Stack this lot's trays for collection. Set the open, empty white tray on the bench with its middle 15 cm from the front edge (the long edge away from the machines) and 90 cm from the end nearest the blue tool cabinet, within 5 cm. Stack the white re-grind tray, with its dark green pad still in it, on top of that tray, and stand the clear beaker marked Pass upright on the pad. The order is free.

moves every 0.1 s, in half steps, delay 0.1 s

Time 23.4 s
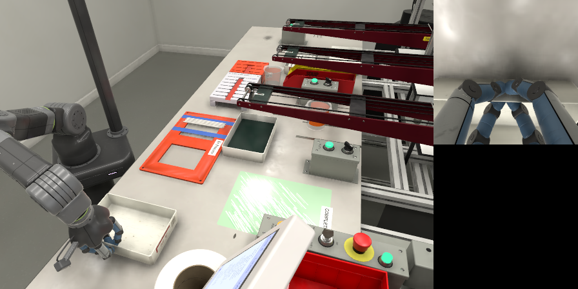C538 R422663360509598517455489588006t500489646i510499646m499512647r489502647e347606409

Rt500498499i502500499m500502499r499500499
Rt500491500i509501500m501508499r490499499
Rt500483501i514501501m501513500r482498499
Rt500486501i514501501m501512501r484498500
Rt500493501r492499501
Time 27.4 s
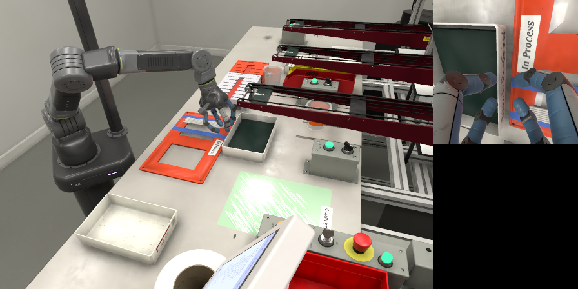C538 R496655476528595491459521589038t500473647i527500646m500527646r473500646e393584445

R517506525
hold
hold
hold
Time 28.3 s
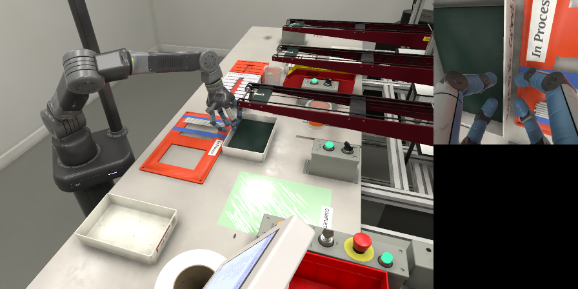C538 R501659480529595490459522589038t500473647i527500646m500527646r473500646e400587448

hold
hold
hold
Rt500505500i496500500m500496500r505500500
hold
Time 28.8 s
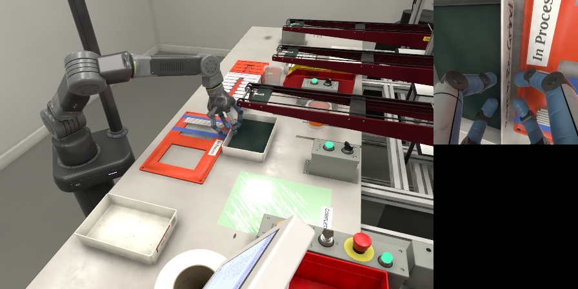C538 R501662480530595490459522589038t500473647i527500646m500527646r473500646e401588448

Rt500505500i496500500m500495500r505500500
Rt500505500i496500500m500495500r505500500
Rt500505500i496500500m500495500r505500500
Rt500505500i496500500m500495500r505500500
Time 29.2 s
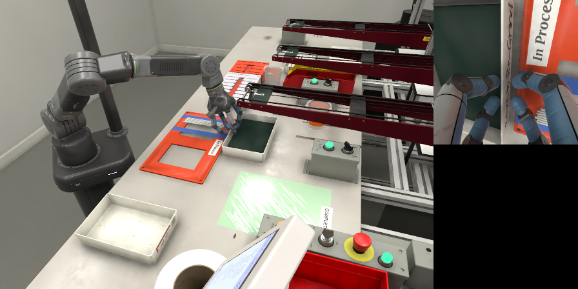C538 R501662480530595490459522589027t500479647i522500646m500522647r478500647e401588448

Rt500505500i495500500m500495500r505500500
Rt500505500i495500500m500495500r505500500
Rt500506500i495500500m500495500r506500500
Rt500506500i495500500m500495500r506500500
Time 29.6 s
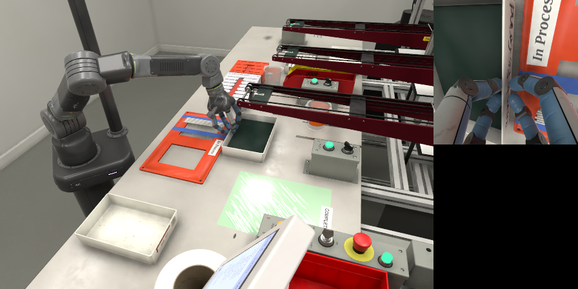C538 R501662480530595490459522589015t500485647i517500647m500516647r484500647e401588448

Rt500506500i495500500m500495500r506500500
Rt500501500i495500500m500499500r506500500
R500502500t500507496i492500496m500491495r509500495
Rt500518488i477500484m500475483r524500483
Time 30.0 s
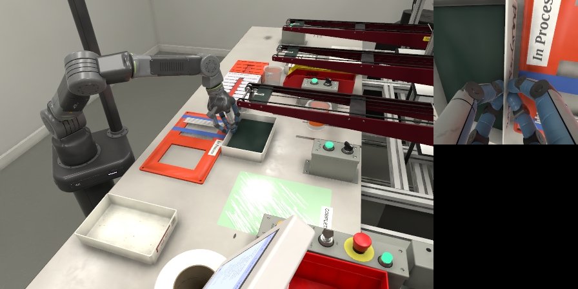C538 R501662480530595490459522589007t500489648i513500647m500513648r489500648e401588448

Rt500528480i465499471m500464471r536501469
Rt500529477i464497469m498462468r538501466
R500492500t500528479i465496471m498463469r537501468
R496482501t500526480i465498471m499463469
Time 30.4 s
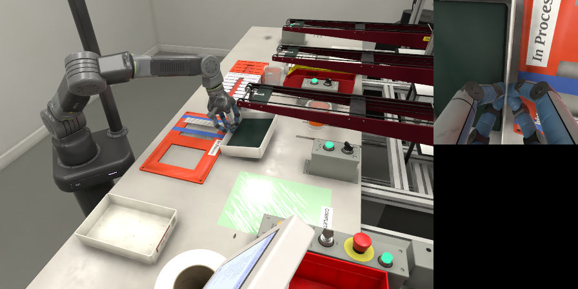C538 R501662480529595490459522589000t500493645i509502644m501509645r492500645e401588448

R491472502
R489468502
R491474502
R496484501
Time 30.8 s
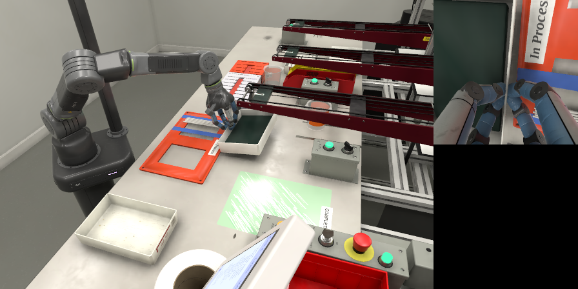C538 R500658480529595490459522589000t500493645i509503644m501509645r492500645e399587448

hold
hold
hold
R487494485500510500500
R472490468503520503500
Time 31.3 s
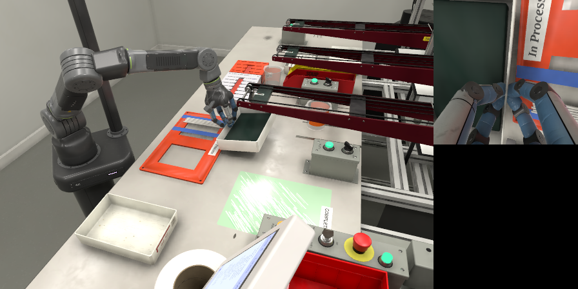C538 R499657480529595490459521589000t500493645i509503644m501509645r492500645e398586449

R455482449505532506500
R446480444507538508500
R440476438507542508500
R440478438507542508500e453478488
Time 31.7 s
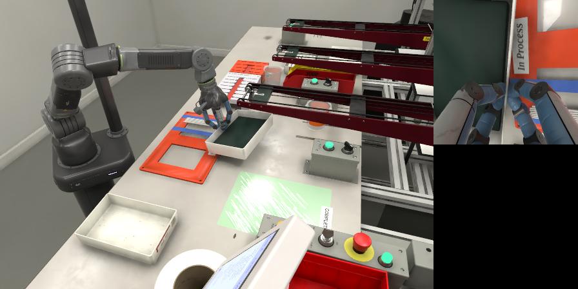C538 R492654472524596488475518595000t500493645i509503644m501509645r492500645e392582447

R442478434508542509500e454480487
R443478433508542509500
R444480430507542508500
R444484427505544506500
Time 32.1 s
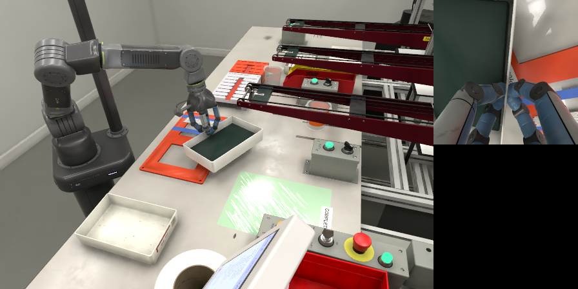C538 R481650460516598488501512599000t500493645i509503644m501509645r492500645e383578445

R441488421505544506500
R439490415504544505500
R434490409503544503500
R434490406501544502500
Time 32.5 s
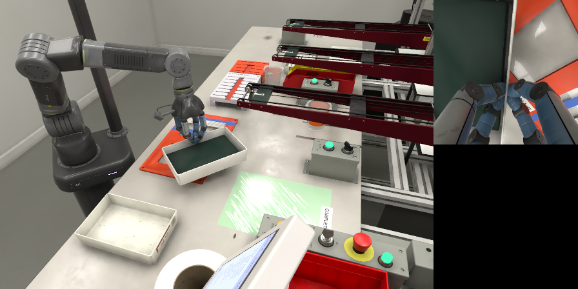C538 R470648445509599489528508596000t500493645i509503644m501509645r492500645e374574446

R436494402501544502500
R439500400498544501500
R436500397498544501500
R433498396498544501500
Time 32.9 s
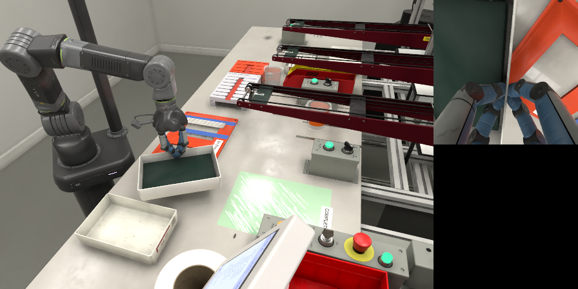C538 R457647427504599488554508584000t500493645i509503644m501509645r492500645e365571448

R428498393500544500500
R426496395498544501500e471498494
R427500399498542501500
R435506408498538501500
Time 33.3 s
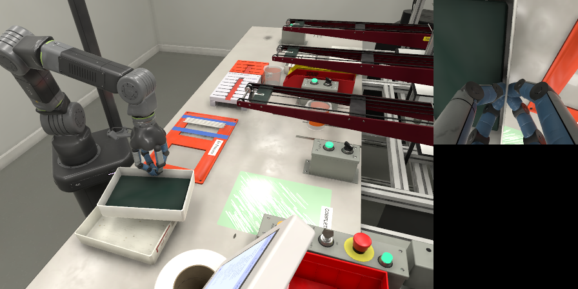C538 R444647407501599487576508565000t500493645i509503644m501509645r492499645e359569448

R457518436498528501500
R479526467
R496522490
hold
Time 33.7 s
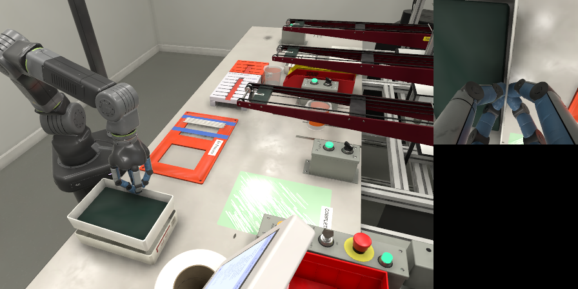C538 R435649395498599488587508549000t500493645i509503644m501509645r492499645e357571445

hold
hold
hold
hold
R500500500500502500500t500514491i481498487m499479486r521501486
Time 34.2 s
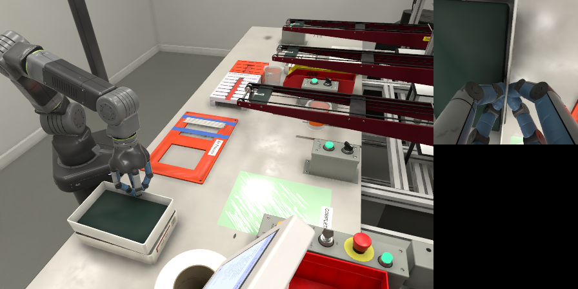C538 R435651394497599487587509549000t500493645i509503644m501509645r492499645e357571445

Rt500499500i499500500m500499500r501500500
Ri501500500m500501500r499500500
Rt500499500i501500500m500501500r499500500
Rt500495500i505499500m500504500r495501500
Rt500490500i510498501m499509500r490501500
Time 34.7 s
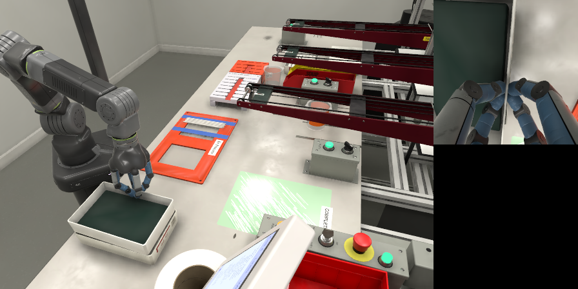C538 R435651394497599487587508548006t500490646i511503645m501512646r490499646e357571444

Ri508498501r490501500
Rt500494500
hold
Ri501499500
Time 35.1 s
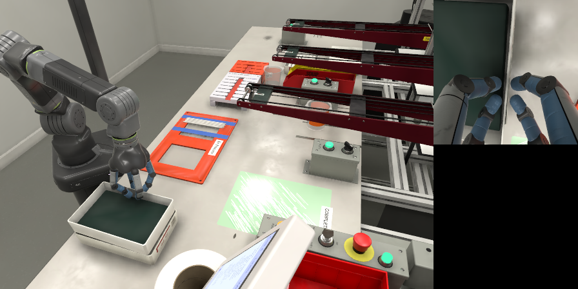C538 R435651394497599487587509548023t500480646i520501646m500520646r480500646e357571445

hold
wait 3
R500490503
R500470506
R501454507
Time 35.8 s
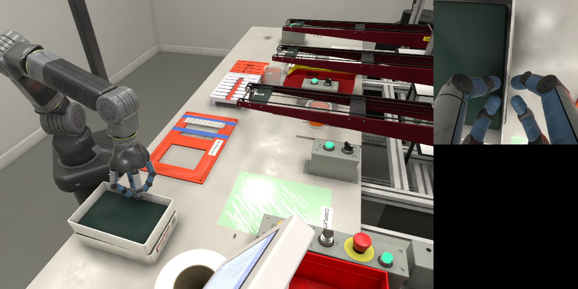C538 R435650394497599487587509548025t500480646i521500646m500521646r479500646e357571445

R503452503
R503464500
hold
R500494500
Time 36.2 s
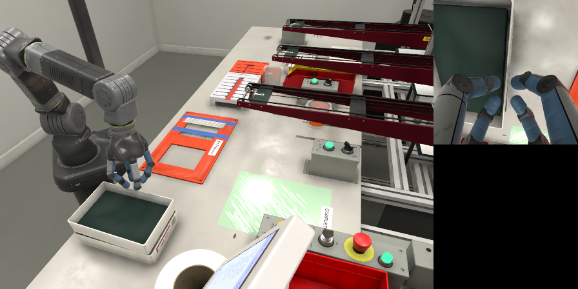C538 R435642395497599487587508548025t500480646i521500646m500521646r479500646e357570447

hold
hold
R507500502497490497500t500493500i506500500m500506500r494500500
R515498505495478497500t500488500i512500500m500512500r489500500
R524498509492468494500t500484500i517500500m500517500r484500500e490498504
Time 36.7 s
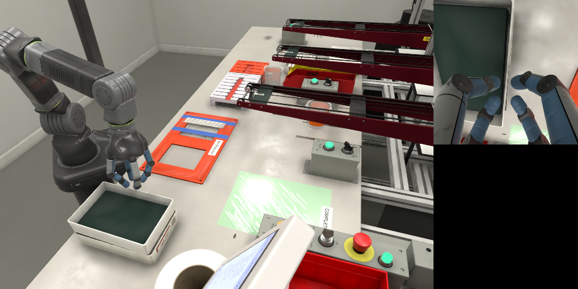C538 R435642395498599487586508549028t500478646i522500646m500522646r478500646e357570448

R529498509491462492500t500483500i518500500m500518500r482500500e479502492
R532498509489458488500t500483500i519500500m500519500r481500500e470508478
R535494509491458487500t500483500i519500500m500519500r481500500e469510477
R535494509492458485500t500483500i519500500m500519500r481500500e472510477
